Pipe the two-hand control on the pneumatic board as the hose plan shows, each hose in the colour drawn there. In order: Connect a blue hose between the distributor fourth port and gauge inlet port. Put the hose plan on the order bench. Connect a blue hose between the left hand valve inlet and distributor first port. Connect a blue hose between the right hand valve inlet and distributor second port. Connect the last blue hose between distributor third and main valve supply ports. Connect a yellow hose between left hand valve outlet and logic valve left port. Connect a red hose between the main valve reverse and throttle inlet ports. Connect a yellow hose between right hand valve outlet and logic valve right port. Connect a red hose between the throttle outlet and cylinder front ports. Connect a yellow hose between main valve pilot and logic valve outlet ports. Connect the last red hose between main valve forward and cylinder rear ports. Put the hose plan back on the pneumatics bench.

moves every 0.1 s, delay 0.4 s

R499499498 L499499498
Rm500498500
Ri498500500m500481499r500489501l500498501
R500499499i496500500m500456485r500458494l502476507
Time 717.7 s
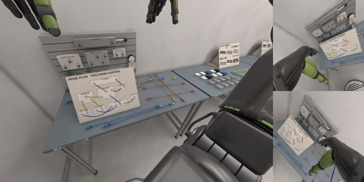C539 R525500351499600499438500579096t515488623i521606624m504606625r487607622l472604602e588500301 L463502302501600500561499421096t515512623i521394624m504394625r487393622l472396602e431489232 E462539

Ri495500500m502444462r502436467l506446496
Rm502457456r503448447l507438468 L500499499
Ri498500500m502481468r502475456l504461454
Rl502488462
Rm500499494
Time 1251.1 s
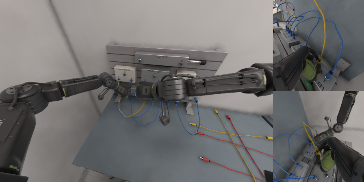C541 R516582338520571567402509520003t517534606i518558608m507545563r490543557l478542551e604528292 L477615379486571569413457526002t517466606i520442609m507454562r490456555l478458550e412554301 E500540

L501498495
hold
hold
hold
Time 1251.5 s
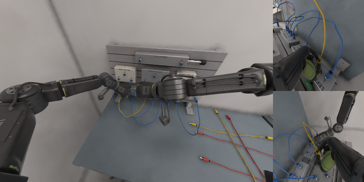C541 R516582338520571567403509521003t517534606i518558608m507545563r490543557l478542551e604528292 L477615379486571569413457526002t516466606i520442609m507455563r490456555l478458551e412554301 E500540

L501498496t502491495i501510494
L501498497t500500499i500501500
Lt500502500i500498500
Lt500505500i500496500
Lt500507501i499492499m500501503r500501502l500501501
Lt500505500i498493499m500500506r500502506l501502505
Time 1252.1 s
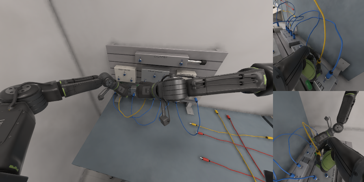C541 R516582338520571567402509520003t517534606i518558608m507545563r490543557l478542551e604528292 L477615378486571569413457526002t516466606i520442609m507455563r490456555l478458551e411554301 E500540

Lt501501500i498496499m500500506r500502504l501501503
Li499500499m500500506r500502506l501502506
Lm500501505r500500504
Lm500501504l500501504
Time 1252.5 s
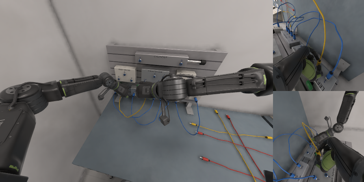C541 R516582339520571568403509521003t517534606i518558608m507545563r490543557l478542551e604528292 L478615378486571569413457526008t516470607i520438609m507456563r490457556l478458551e411554302 E500540

L500498498m500500503r500500502
L502494496r500500502l500500501
L504489494
L504483491r500501501
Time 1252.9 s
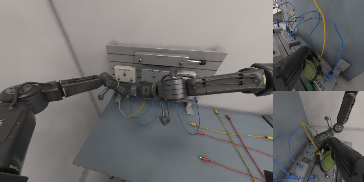C541 R516582339520571567403509521003t517534606i518558608m507545563r490543557l478542551e604528292 L478615378486571569413457526011t517472607i518435608m507456572r490459563l479461558e412554301 E500540

L501480489501499500500r500501501
L491482488502497499500
R499499499 L480485488502495498500e480490487
R494499501 L473487488502494498500
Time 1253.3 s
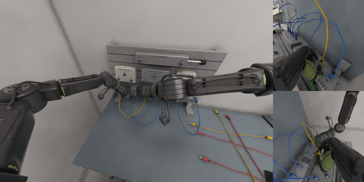C541 R516582339520571567403509521003t517534606i518558608m507545563r490543557l478542551e604528292 L479612377486571569413457526011t517471607i518435608m507456574r490459565l478461559e411553301 E500540

R488499504 L472487488502494498500
R481500507 L472489487503494498500
R476501510 L473488487503494497500
R473501511 L473488488502494498500
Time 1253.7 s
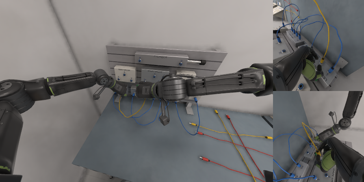C541 R516582339520571567402508521003t517534606i518558608m507545563r490543557l478542551e603529292 L473605373483569570411458520011t517471607i518435608m507456574r490460566l478461559e405549298 E500540

R472500512 L473489490502494498500
R472500512 L473492497502494498500
R472500512e470500511 L472496504501494499500e490499489
R472500513 L471499507500493500500
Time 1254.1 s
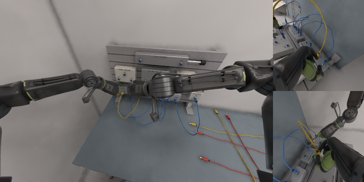C541 R509583342520571567403509521003t517534606i518558608m507545563r490543557l478542551e596529297 L463601368480567571409461512011t517471607i518435608m507456574r490460566l478461559e395547289 E500540

R474500515500499501500 L471499508500493499500
R477500518499499501500 L471499507500493499500
R480501522498499501500t500504499i501494497 L472499507500494499500
R481502524498499501500t500505498i501493496r500500499 L474499506500494499500
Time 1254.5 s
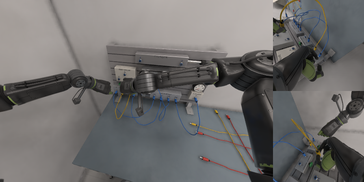C541 R495583349521571567403509521003t517534606i518558608m507545563r490543557l478542551e584528303 L449598368475566571407463502011t517471607i518435608m507456574r490460566l478461559e388547281 E500540

R481503524499499501500i502492496 L477499505500494499500
R481503523499499501500t501507496i502491495 L482499504500496500500
R481502522498499501500t501508496m500500499e474506504 L488498503500497500500
R482502520498499501500t501509496i501490494 L495498500
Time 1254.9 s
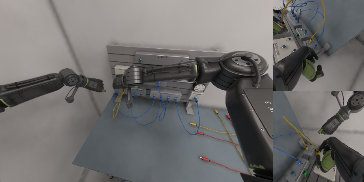C541 R485584357520573566402509519003t517533606i518558608m507545563r490543557l478542551e573530306 L436598371469567568407465492011t517471607i518435608m507456574r490460566l478461559e385548277 E500540

R484501518
R489501513499499501500i502490494
R493500509
hold
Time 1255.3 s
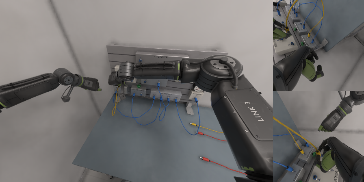C541 R476586368518575563402509518002t517534606i519557608m507545563r490543556l478542551e563533308 L429598373466567566407465487011t517471607i518435608m507456574r490460566l478461559e384549275 E500540

R500499500t501506497i502493496
Rt500503498i501495497
Rm500500501
hold
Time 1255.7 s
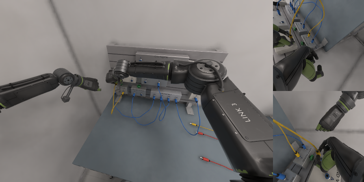C541 R472587373517576562402509517003t517534607i518557608m507545562r490543556l478542551e556537309 L428599373466567566407465487011t517471607i518435608m507456574r490460566l478461559e384549275 E500540

hold
R502498499 L502499499
R503498498 L503498499
hold
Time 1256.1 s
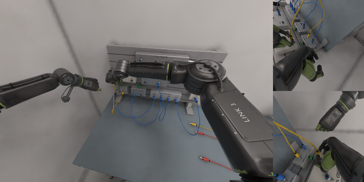C541 R471587373517576563402508517003t517534606i518558608m507545563r490543556l478542551e555537309 L429598373466567566407465487011t517471607i518435608m507456574r490460566l478461559e384549275 E500540

hold
R501499499
hold
R501499499
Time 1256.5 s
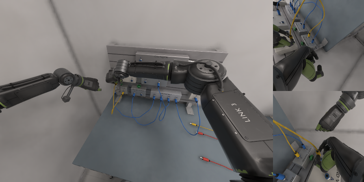C541 R472587373517576563402508517003t517534606i518558608m507545563r490543556l478542551e556537309 L429598373466567566407465487011t517471607i518435608m507456574r490460566l478461559e384549275 E500540

R502499501 L501499499
R502499502
R502498503
R502498504499501500500
R502499505
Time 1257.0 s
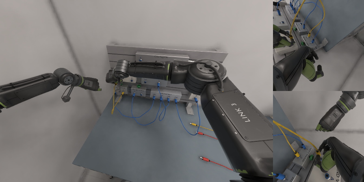C541 R472587373517576563402508517003t517534606i518558608m507545563r490543556l478542551e556537309 L429598373466567566407465487011t517471607i518435608m507456574r490460566l478461559e384549275 E500540

R502499504
R501498502
R501498501
R502499501
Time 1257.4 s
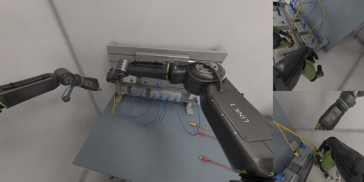C541 R472587375518576562402509518003t517534606i518558608m507545563r490543556l478542551e555537309 L429598373466567566407465487011t517471607i518435608m507456574r490460566l478461559e384549275 E500540

R502499501
R502498501
R501498501
R501499501
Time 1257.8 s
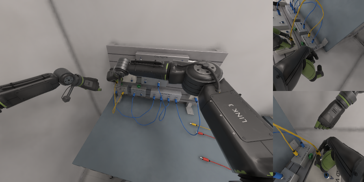C541 R472587377518577562402509518003t517534606i518558608m507545563r490543556l478542551e554538309 L429598373466567566407465487011t517471607i518435608m507456574r490460566l478461559e384549275 E500540

R502499502
R502498502t500504498i501494497
R502498503t500506497i501493496
R503499503i502492496
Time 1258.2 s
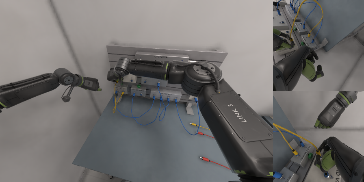C541 R472587378518577562402509518003t517534606i518558608m507545563r490543556l478542551e554538310 L429598373466567566407465487011t517471607i518435608m507456574r490460566l478461559e384549276 E500540

R501499498t500508496i502491495
Rt499508496m500500499
hold
hold
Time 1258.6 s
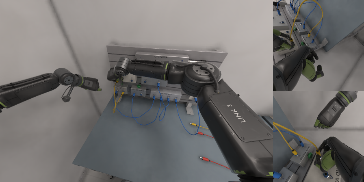C541 R472587379518577562402509518003t518533606i518558608m507545563r490543556l478542551e553539310 L429598373466567566407465487011t517471607i518435608m507456574r490460566l478461559e384549276 E500540

hold
R501499499
Rt500506497i501493496
R502499499500499500500
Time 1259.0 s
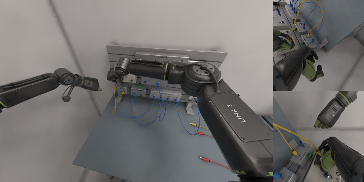C541 R472587379518577562402508518003t518533606i519557608m507545563r490543556l478542551e554539310 L429598373466567566407465487011t517471607i518435608m507456574r490460566l478461559e384549276 E500540

R502499500500498500500t500507497i501492496
R502499500501497500500t500505498i501494497l500500499
R502500500501497500500
R502500501t499506497i501493496
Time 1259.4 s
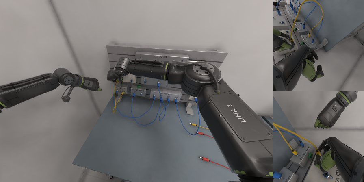C541 R472587379518577562402509518003t518533606i519557608m507545562r490543556l478542551e554539310 L429598373466567566407465487011t517471607i518435608m507456574r490460566l478461559e384549276 E500540

Rt499507497i501492496
R502499500t499508496i501491495
Rt500509495i502490495
hold
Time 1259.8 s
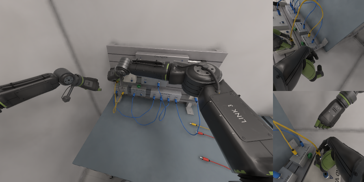C541 R472587379516576563401509514003t518533607i519557608m507545562r490543556l478542551e555539310 L429598373466567566407465487011t517471607i518435608m507456574r490460566l478461559e384549276 E500540

R502499500501500500500
R502499500503499500500t499509495
R502500499505499500500
R501500499505500499500
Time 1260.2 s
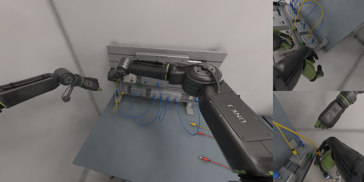C541 R472587379515576563401509514003t518533607i518557608m507545562r490543556l478542550e555540310 L429598373466567566407465487011t517471607i518435608m507456574r490460566l478461559e384549276 E500540

R501499499505500499500
R501499499504500499500
R501499499503500500500
hold
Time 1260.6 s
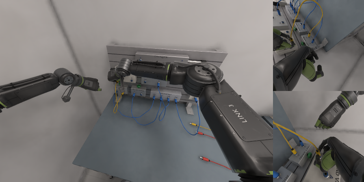C541 R472587379515573566401508513003t518533606i520557608m507545562r490543556l478542550e556539310 L429598373466567566407465487011t517471607i518435608m507456574r490460566l478461559e384549276 E500540

hold
Rt500510495i501490494
R501498500t501515491i502485490m500500501l500500501
R502498502t501518489i503483488
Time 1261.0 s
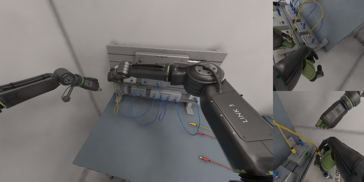C541 R472587379516569570401508514003t518533606i520557608m507545562r490543556l478542550e556539310 L429598373466567566407465487011t517471607i518435608m507456574r490460566l478461559e384549276 E500540

R502498503t501519489i503482488
R502498503
R503498503m500500499
R503499504
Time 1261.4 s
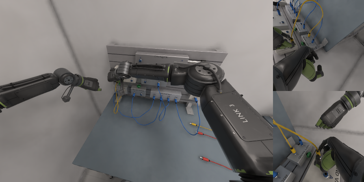C541 R472587379516569570401508514003t518533607i519557608m507545562r490543556l478542550e556539310 L429598373466567566407465487011t517471607i518435608m507456574r490460566l478461559e384549276 E500540

R503499505
R503499506
R504499506
R504499507
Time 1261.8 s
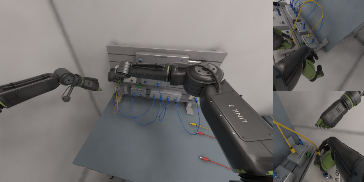C541 R473587380516569570401508514003t519533607i519557608m507545563r490543556l478542551e556539310 L429598373466567566407465487011t517471607i518435608m507456574r490460566l478461559e384549276 E500540

R504499508
R504500508
R504500507
R504499506
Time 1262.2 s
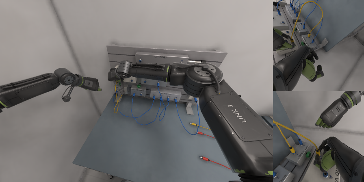C541 R472587381515569570401508513003t519533607i519557608m507545562r490543556l478542551e556540311 L429598373466567566407465487011t517471607i518435608m507456574r490460566l478461559e384549277 E500540

R505499507
R505499508
R505499509
R505500510
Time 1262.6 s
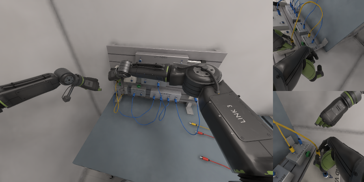C541 R473587382515569570401508513003t520533607i519557608m507545562r490543556l478542551e555540311 L429598373466567566407465487011t517471607i518435608m507456574r490460566l478461559e384549277 E500540

R505500510
R502500500500500500500
hold
hold
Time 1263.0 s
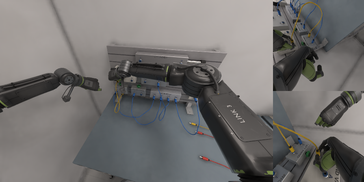C540 R473586383515569570401508513003t520533606i519557607m507545562r490543556l478542551e555541311 L429598374466567566407465487011t517471607i518435608m507456574r490460566l478461559e384549277 E500540

hold
hold
Rt500520489
hold
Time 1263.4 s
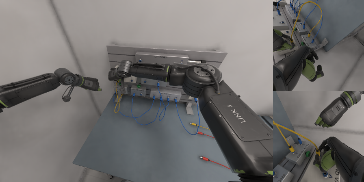C541 R473586382515569570401508513003t520533607i519557608m507545562r490543556l478542551e555540311 L429599373466567566407465487011t517471607i518435608m507456574r490460566l478461559e384549277 E500540

R503500500501501499500
hold
R502500499500500500500
hold
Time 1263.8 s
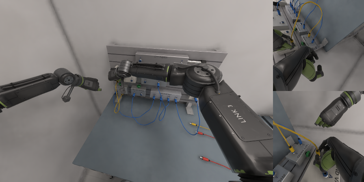C541 R473586382515569570401508513003t520533607i519557608m507545562r490543556l478542551e555540311 L429598373466567566407465487011t517471607i518435608m507456574r490460566l478461559e384549276 E500540

R502500498
R502500497
R501500497
R501500496
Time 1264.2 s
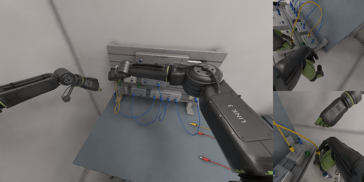C541 R473586382516569571401508514002t520533607i519557608m507545562r490543556l478542551e556540310 L429598373466567566407465487011t517471607i518435608m507456574r490460566l478461559e384549276 E500540

hold
hold
R501499496
hold
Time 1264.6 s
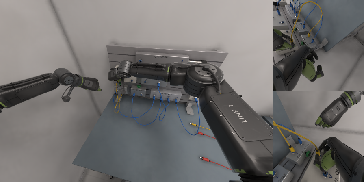C541 R473586381515569571401508514002t520534607i519557608m507545562r490543556l478542551e556540310 L429598373466567566407465487011t517471607i518435608m507456574r490460566l478461559e384549276 E500540

hold
R501499497t501513492i502487492
Rt500503499i500497499
R501500498t500498500i499501500
